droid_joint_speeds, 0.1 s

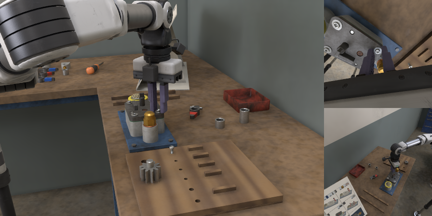R joints 78 108 -79 133 -69 85 8, 572 -42 79, 0 0 -100, 75 -66 0, 18. Torso joints 480. Base. Camera 400 -822 383, 21 91 -36, 97 -24 -3

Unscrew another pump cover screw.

[0.04, 0.10, 0.02, 0.00, 0.08, -0.06, 2.00, 0.84, -0.011, 0.000, 0.000, 0.00]
